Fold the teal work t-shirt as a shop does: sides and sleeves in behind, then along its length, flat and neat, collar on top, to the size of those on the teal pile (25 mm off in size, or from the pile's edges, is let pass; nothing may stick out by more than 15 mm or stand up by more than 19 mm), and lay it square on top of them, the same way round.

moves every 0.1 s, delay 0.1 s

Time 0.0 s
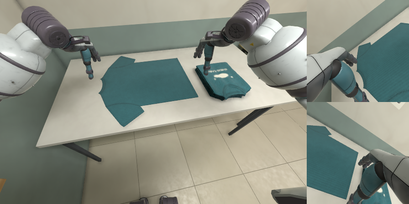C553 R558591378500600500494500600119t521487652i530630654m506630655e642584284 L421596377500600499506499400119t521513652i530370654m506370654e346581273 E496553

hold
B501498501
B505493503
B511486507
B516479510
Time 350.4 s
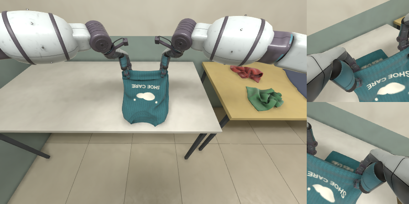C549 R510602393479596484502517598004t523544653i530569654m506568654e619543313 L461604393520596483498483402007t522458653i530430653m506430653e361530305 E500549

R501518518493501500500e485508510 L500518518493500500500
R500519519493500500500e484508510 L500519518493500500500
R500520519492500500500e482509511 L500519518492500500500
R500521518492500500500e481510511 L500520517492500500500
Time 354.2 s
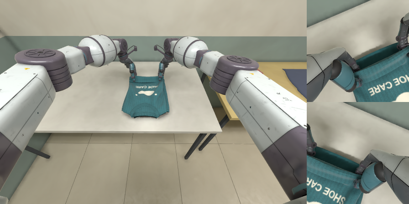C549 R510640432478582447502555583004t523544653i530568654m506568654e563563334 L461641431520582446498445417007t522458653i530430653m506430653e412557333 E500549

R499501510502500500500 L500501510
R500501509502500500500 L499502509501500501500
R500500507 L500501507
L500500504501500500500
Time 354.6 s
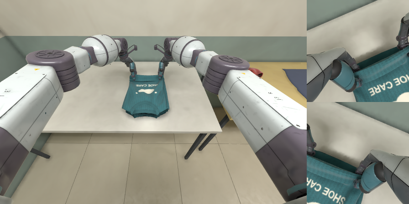C549 R509641436478583448502553585004t523544653i530568654m506568654e557564334 L461641435519582447498446416007t522458653i530430653m506430653e418559334 E500549

R500500501
hold
hold
R501499500501500500500t501517495 L500499499501500500500t502483495
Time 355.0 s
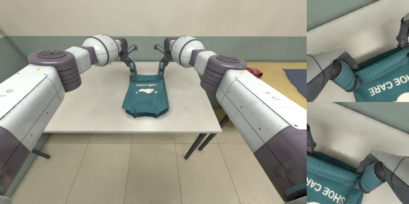C549 R509641437478583448502553585004t523544653i530568654m506568654e556564334 L461641435520583447498447415007t522458653i530430653m506430653e418559334 E500549

R501499499502500500500t500513496i500493497m500498498 L500499498502500500500t501487496i500506498m500502499
R501498498503500500500t499503499i500501500m500504500 L499498498503500500500t500496499i500499500m500498500e486493497
R500499499504500500500t499500500i500503500 L500498499503500500500t500501500i500495501m500495501e488493497
R500499501504500500500t499495500i500507500m499507501e516496499 L500498501504500500500t500504500i500493501m500493501
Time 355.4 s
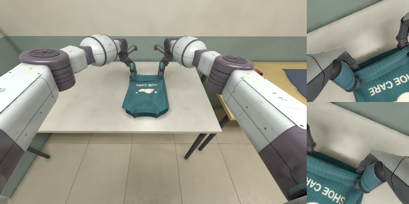C549 R510640437478585452502549587007t522544653i530571655m506572654e563563334 L461641435520585451498450413011t522458653i530427654m506427654e412556334 E500549

R500500501504500500500t499497500i500504500m499503500 L500501502505500500500t500502500i500496501m500496501
R500499504505500500500t499494500i500506500m500505500 L500499504506500500500t499505500i499494500m500495500
R500499505506500500500t499498500i500502500m500501500 L499499505506500499500t499503500i500498500m500499500
R500501504506500500500t500496500i500504500m500504500 L500500504506500499500t499505500i500497500m500497500
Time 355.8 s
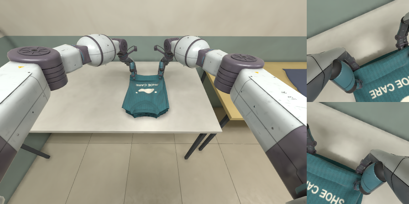C549 R509640438479589459502543590019t521538653i530578654m506577654e569562333 L461640437520589458498457410022t521463653i530420655m506421655e407555332 E500549

R500500504506500500500t500499500i500501500m500502500 L500501504506500500500t500502500i500499500m500499500
R500500505506500501500t500496500i500504500m500505500 L500500505506500500500t500502500i500498500m500497500
R500500505506500501500t500498500i500501500m500502500 L501500506506500500500
R500501506506500500500t500496500i500504500m500503500 L501501506506500499500t500502500i500498500m500497500
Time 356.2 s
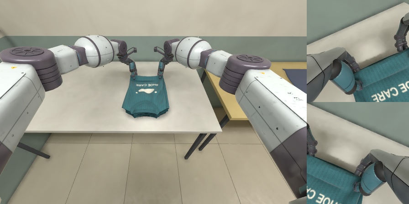C549 R510640440478592467502534594025t521535653i530581654m506581654e573562332 L461641439520592466498466406027t521466653i530418655m506418655e403555331 E500549

R500501507506500500500t500498500i500502500 L500501506506500499500t500501500m500499500
R500501507505500500500t500497500i500503500m500503500 L499501506505500500500t500502500i500498500m500498500
R500501506505500500500m500502500 L500501506505500500500m500499500
R499501505505500500500t500497500i500502500m500502500 L500501506505500500500t500502500i500498500m500498500
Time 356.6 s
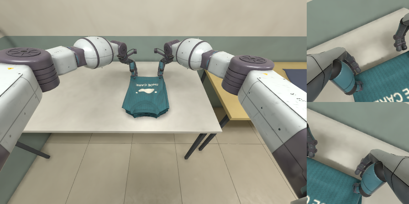C549 R510641444479594474502527596031t521532653i530584654m506584654e575563332 L461641442520594474497474404031t521468653i530416655m506416655e402555330 E500549

R501501504505500500500 L500501505504500500500i500499500e498497498
R501498504504500500500i500502500m500502500 L501498504504500500500t501502500i500498500m500498500
R501496504503500500500t500498500 L501495503504500500500i500499500
R500493503503500500500m500502500 L500493502503500500500t500502500i500498500m500498500
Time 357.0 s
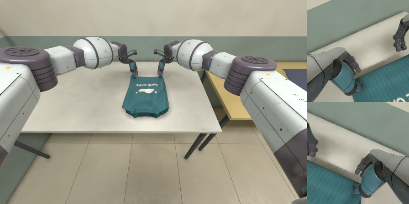C549 R510640446479596480502521598035t521530653i530586655m506586654e577563331 L461641444520596479497479402035t521469653i530414655m506414655e400554330 E500549

R500490502503500500500i500502500 L499490502502500500500
R500487500503500500500t501499500m500501500 L500487501503500500500t500502500i500498500
R499488498502500500500t501498500m500502500e509491499 L500487499503500500500m500499500
R500487496502500500500e511489499 L499486496503500499500t500502500m500498500
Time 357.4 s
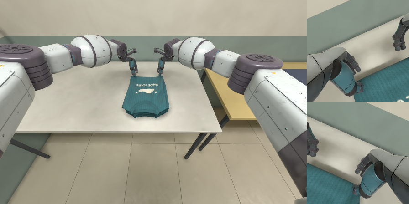C549 R510635446479597484502517599038t521529653i530588655m506588654e580560331 L461636445520597483497484401038t521471653i530412655m506413655e397551329 E500549

R500484495503500500500t500498500i500502500m500502500 L500485494502500499500i500499500
R500482492503500500500 L500482492502500500500t500502500i500499500
R500484491502500501500 L500482491502500500500e487484494
R500490494 L500490494502500500500
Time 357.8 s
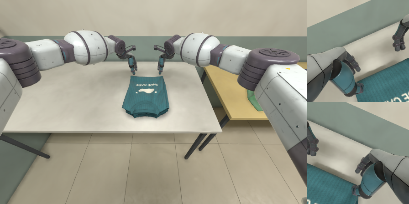C549 R510628443479597488502512599042t521527653i530589655m505589654e587555329 L461629442520597487497487401041t521473653i530411655m506411655e391546327 E500549

R500496498500500500500
L500503500499500500500
R500501502500500500500
R500499500t500499500m500501500 L500499500t500501500i500499500m500499500
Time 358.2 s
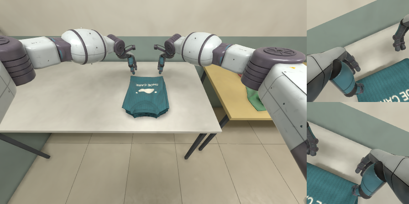C549 R510628443479597489502512599042t521527653i530590655m505589654e588555329 L461628441520597487497488401042t521473653i530411655m506411655e391545326 E500549

R502496494 L499496494
R503494488t500498500i499502500m500502500 L497493488501500500500i500499500m500499500
R505492483501500500500 L495492484t500502501i500498500m500498500
R506492479501500500500t500498500i500502500 L494491481501500500500
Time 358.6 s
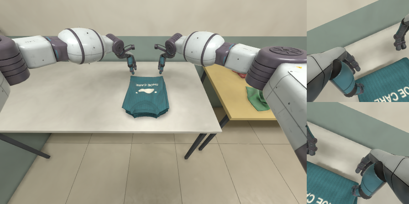C549 R511625438479597490502511599045t521526653i530591655m505591654e593554327 L459626437520597488498489401044t521475653i530410655m506410655e386543324 E500549

R507491476501500500500t500497500i500502500m500502500e526491490 L493490477501500500500t500503500i500497500m500497500
R508491473501500500500t500498500e528490488 L492489474501500500500t501500500i500499500m500500499e475487484
R509490470t500497500i500503500m500503500e529491486 L491489471501500500500t501503500i500497500m500497500e474487483
R509490467500500500500i500501500m500501500e529493485 L491489470501500499500t500501500i500499500m500499500e474489481
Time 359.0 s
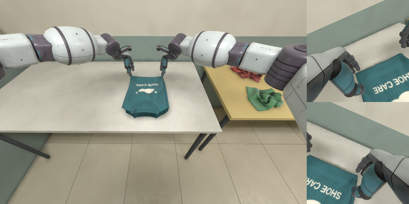C549 R514621427479597492503509600050t521523653i530593655m505593655e606550321 L456621426520598491498491400049t521477654i530407655m506408654e374537317 E500549

R509492465501500500500t500496500i500504500m500504500e529494484 L490492467t500504499i500496499m500496500
R510494465t500498500i500501500m500501500e529495482 L490493466501500500500t500500499i500500499m500499500
R510496464500499500500t500496500i500504500m500504500e527497482 L490496465t500503500i500497500m500497500
R510497463t500499500i500501500m500501500e527497481 L490497465500501500500t500502500i500499500
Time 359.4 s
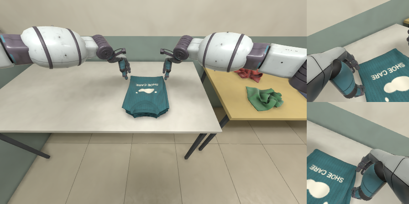C549 R518618411479598494503506600056t521520653i530596655m505596655e618548314 L452618412520598494498494400054t521479653i530405654m505405654e363534308 E500549

R511500462500500500500t500496500i500504500m500504500e526498481 L489500464500501500500t500505500i500495500m500495500
R511501462500500500500t500499500i500501500m500501500e525499480 L489501464500500500500t500501500i500499500m500499500
R510501463500500500500t500496500i500504500m500504500e523500480 L490501465500500500500t500504500i500496500m500497500
R509502464500500500500t501499500i500501500m500501500e521501481 L490501466500500500500t500501500i500499500m500499500
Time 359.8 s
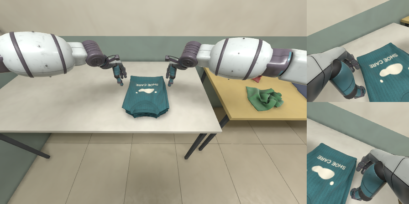C549 R523618395479598496503505600062t521517653i530599655m505599655e629547305 L447618396520598495498495400060t521482653i530402654m505401655e352534297 E500549

R509504466t501496500i500504500m500504500e520501482 L490503466500500500500t500505500i500495500m500496500
R509504468500499500500t500499500i500501500m501501500e518501482 L491503468t500501500i500499500m500499500
R508503470t500496500i500504500m501504500e516501483 L492504471500500500500t500504500i500496500m500496500
R508504472500500500500t500499500i500501500m500501500e513501485 L492504473t500501500i500499500m500499500
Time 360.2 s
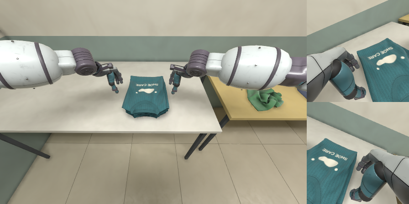C549 R526619380479598497502503600068t521514653i530602655m506602655e637548297 L443619382521598496498496400067t521486653i530398654m505398655e344536287 E500549

R507506475t500496500i500504500m500504500 L493506475t500504500i500496500m500496500
R505504479t500499500i500501500m500501500 L494504480500501500500t500501500i500499500m500499500
R505505483t500496500i500504500m500504500 L495505484t500504500i500496500m500496500
R504504487t500496500i500503500 L497504487t500504500i500496500m500496500
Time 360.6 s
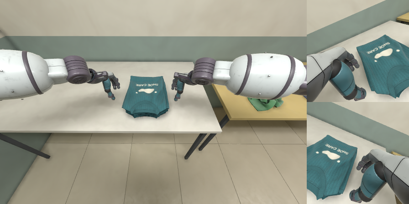C549 R529622370479598497503503600073t521511653i530605655m506605655e642549291 L440622373520598496497497400073t521488653i530395654m505395654e339538280 E500549

R502502493i500503500m500503500 L499502493
R501500498 L499501498
R500500500
hold
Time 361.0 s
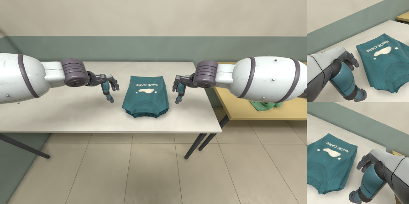C549 R530622368479598497503504600079t521508653i530608655m506608655e643550290 L439622371520598496497496400079t521492653i530392654m505392654e338538278 E500549

hold
hold
Rt506502501i500504500m500501500
Rt536520500i501519497m500514501
Rt563552485i504547484m500534500
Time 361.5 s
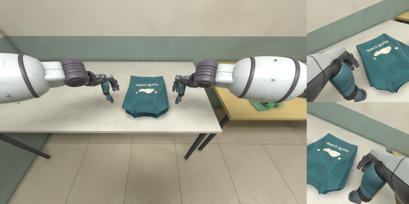C549 R530622368479598497503504600080t533512654i530615654m506612655e643550290 L439622371520598496497496400079t521492653i530392654m505392654e338538278 E500549

Rt562579463i506555473m500559487
Rt526590446i506541475m500558477
Rt489572451i503519484m501542474
Rt478540474i502510490
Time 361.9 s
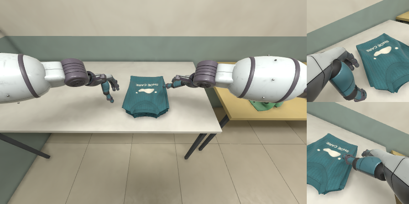C549 R530622368479598497503504600043t591612601i537670627m506680635e643550290 L439622371520598496497496400079t521492653i530392654m505392654e338538278 E500549

Rt485515491i501507493m500509491
Rt492505498m500504496
R502501499501498499500
R507504497502495498500
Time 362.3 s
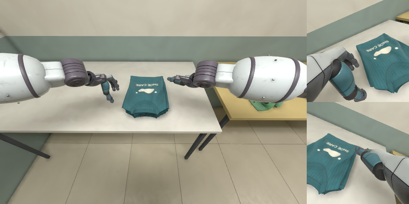C549 R530622368480598497501503600036t574627592i538677620m506690626e643550289 L439622371520598496497496400079t521492653i530392654m505392654e338538278 E500549

R513507494503493497500
R517509493504491496500
R519510492505489496500e513499481
R520512492505487496500e514498479
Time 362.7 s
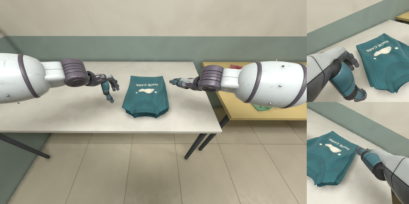C549 R537626366486599501488497599036t573628592i538677620m506690626e648550283 L439622371520598496497496400079t521492653i530392654m505392654e338538278 E500549

R521513492505486496500e515499477
R522515493506485496500 L500500500
R522516493506485496500
R520517494506485497500
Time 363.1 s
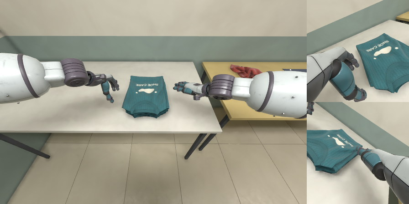C549 R546632362492599507465490593035t573628592i538677620m506690626e654550272 L439622371521598496497496400079t521492653i530392654m505392654e338538278 E500549

R516519495504484498500
R513520497503483499500
R510520499503483500500e502495496
R507521501502484500500
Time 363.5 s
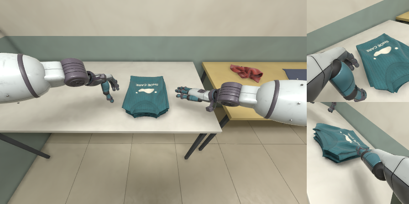C549 R552640361492599512443486581035t573628592i538677620m506690626e657549267 L439622371520598496497496400079t521492653i530392654m505392654e338538278 E500549

R504521502501484501500
R503521502501484503500
R504518503501487503500
R503513504501491502500
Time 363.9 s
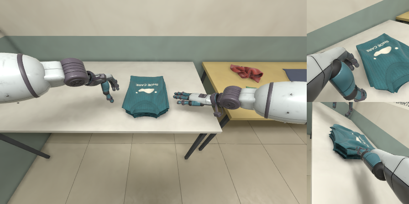C549 R554649362487598512426482565035t573628592i538677620m506690626e654544272 L439622370520598496497496400079t521492653i530392654m505392654e338538278 E500549

R503511505501493501500
R502511504500493501500
R502511504500493502500e501523497
R502512503500492503500e502532493
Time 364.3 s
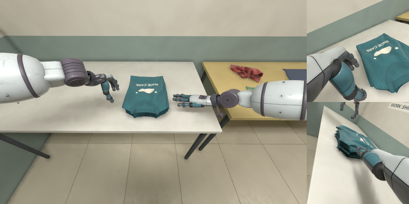C549 R555654364483598511420480556035t573628592i538677620m506690626e653547275 L439622370520598496497496400079t521492653i530392654m505392654e338538278 E500549

R502511505501492503500e501532493
R502513505501492504500e499531495
R501513507500491504500e497530498
R501514506500492503500e495527500
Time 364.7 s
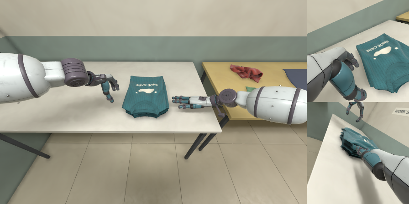C549 R555659366477597509414475545035t573628592i538677620m506690626e652560273 L439622371520598496497496400079t521492653i530392654m505392654e338538278 E500549

R501511505500494503500e495520501
R501506504501496502500e497511501
R500504501500498501500
hold
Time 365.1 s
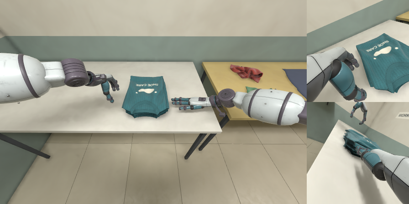C549 R555663368473596508412473539035t573628592i538677620m506690626e651566274 L439622371520598496497496400079t521492653i530392654m505392654e338538278 E500549

hold
R496503500
R493505500
R492505500
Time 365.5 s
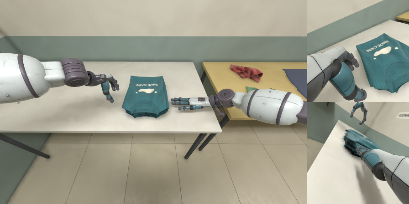C549 R554664368473596508412473540035t573628592i538677620m506690626e650567275 L439622371520598496497496400079t521492653i530392654m505392654e338538278 E500549

R492503500
R492502500
R493500500
R494498500
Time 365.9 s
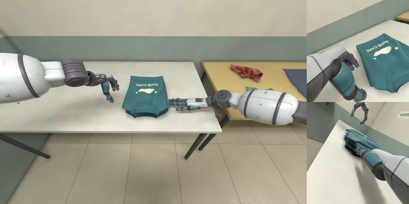C549 R550665368473596508412473540035t573628592i538677620m506690626e649568276 L439622371520598496497496400079t521492653i530392654m505392654e338538278 E500549

R494497500
R494497500
R495497500
R495497500
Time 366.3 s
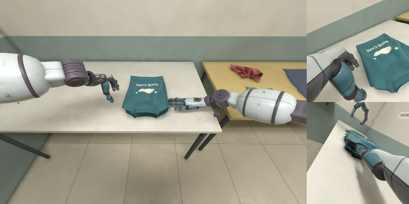C549 R548663368474596508412473540035t573628592i538677620m506690626e648567277 L439622371520598496497496400079t521492653i530392654m505392654e338538278 E500549

R495497500
R494497500e499495504
R494497500e498495505
R493497500
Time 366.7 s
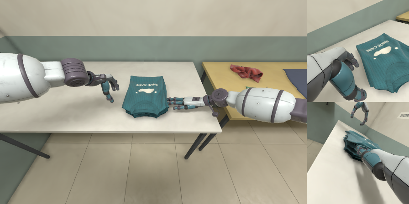C549 R545662368473596508412473540035t573628592i538677620m506690626e648565279 L439622371520598496497496400079t521492653i530392654m505392654e338538278 E500549

R493499500
R493500500
R493500500
R493500500
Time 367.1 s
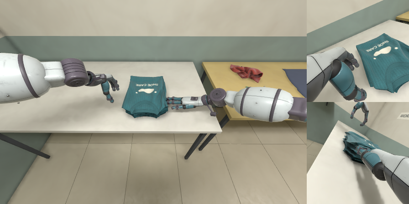C549 R542662368473596508412472540036t573628592i538677620m506690626e647565280 L439622371520598496497496400079t521492653i530392654m505392654e338538278 E500549

R493499501
R493499501
R494500500
hold
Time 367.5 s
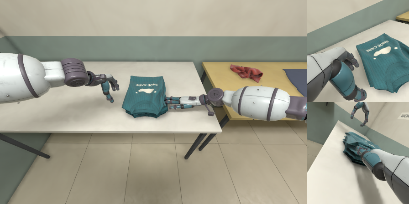C549 R540661368473596508412472540036t573628592i538677620m506690626e646565282 L439622371520598496497496400079t521492653i530392654m505392654e338538278 E500549

R499500500
Ri500500499
Rm500499500
hold
hold
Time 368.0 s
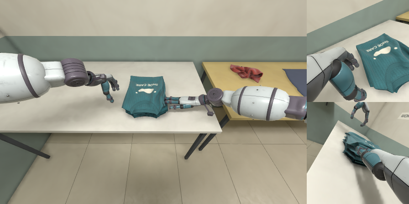C549 R539661368473596508412472540035t573628592i538677619m506689626e646565282 L439622371520598496497496400079t521492653i530392654m505392654e338538278 E500549

Ri500500501
hold
R504501500
R508501500m500501500
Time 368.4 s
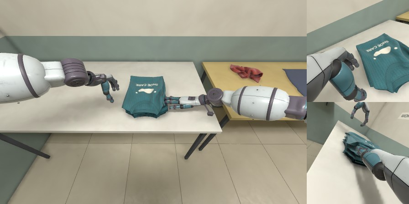C549 R539661368473596508412472540035t573628592i538678619m506689626e646565282 L439622371520598496497496400079t521492653i530392654m505392654e338538278 E500549

R511501500m500499502
R512500500m500500501
R514500499e505498493
R515501499e505498493
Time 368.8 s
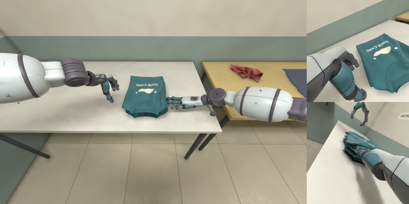C549 R544662368473596508412472539036t573628592i538678620m506690626e648565279 L439622371520598496497496400079t521492653i530392654m505392654e338538278 E500549

R515500500e505499492
R515500500e505500492
R514498501e505499493
R512498500e504499494
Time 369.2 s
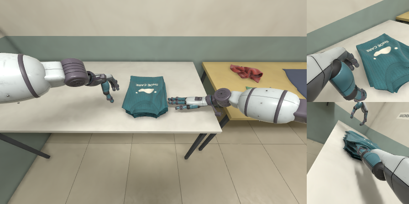C549 R551662368473596508412473540036t573628592i538677620m506690626e650565275 L439622371520598496497496400079t521492653i530392654m505392654e338538278 E500549

R510498500
R509498500
hold
hold
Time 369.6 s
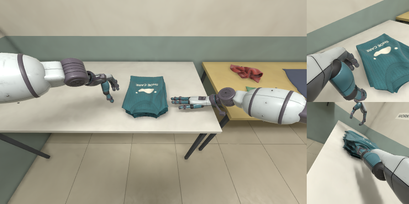C549 R555661368473596508412473540036t573628592i538677620m506690626e651565273 L439622371520598496497496400079t521492653i530392654m505392654e338538278 E500549

hold
hold
R500494503
R499489506
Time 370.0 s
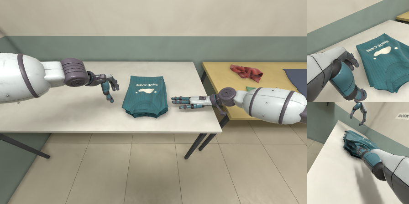C549 R555660368473596508412473540036t573628592i538677620m506690626e651565274 L439622371520598496497496400079t521492653i530392654m505392654e338538278 E500549

R498486508
R497486508
R496486510500500499500
R494487511e496490510
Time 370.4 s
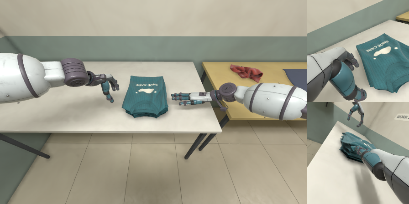C549 R554654372474596508412473539036t573628592i538677620m506690626e650562276 L439622371520598496497496400079t521492653i530392654m505392654e338538278 E500549

R493488512
R493491513
R490493515499500499500
R487493516
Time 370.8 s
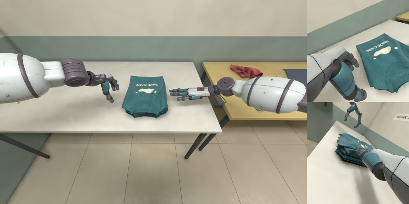C549 R551649378475597507412474540036t573628592i538677620m506690626e647560281 L439622371520598496497496400079t521492653i530392654m505392654e338538278 E500549

R483493519500500498500
R480495520500500498500
R479495520e483493523
R481496518500501498500e483493522
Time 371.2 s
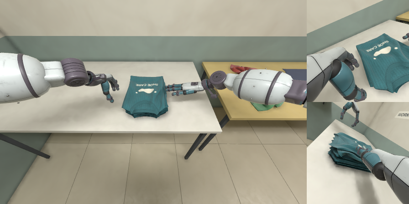C549 R543647386477597506411476540036t573628592i538677620m506690626e641558291 L439622371520598496497496400079t521492653i530392654m505392654e338538278 E500549

R483498515e485495518
R486501511499500499500
R488505508
R490507507500500499500
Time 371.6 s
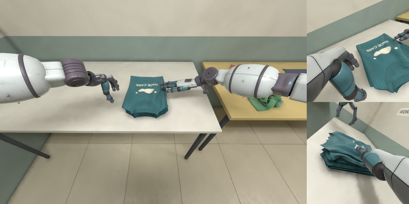C549 R536647392478598505411478540036t573628592i538677620m506690626e635558298 L439622371520598496497496400079t521492653i530392654m505392654e338538278 E500549

R493510504
R496509503
R498510501
R499510500
